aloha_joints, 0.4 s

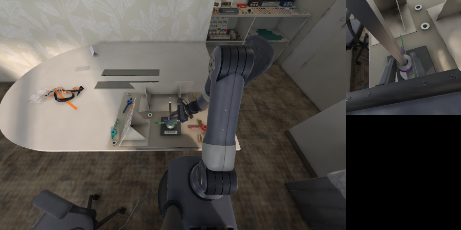R joints 1 47 108 69 55 32, 423 166 129, 0 77 -64, 100 0 0, 32. Torso joints 505. Base. Head 0 56. Camera 12 153 778, 56 0 -83, 0 -100 0
[0.016, 0.824, 1.877, 1.211, 0.958, 0.554, 0.29, 0.505, 0.000, 0.000, 0.000, -0.002, 0.979]

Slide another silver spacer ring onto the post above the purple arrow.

[0.017, 0.823, 1.874, 1.208, 0.960, 0.558, 0.44, 0.505, 0.000, 0.000, 0.000, -0.001, 0.979]
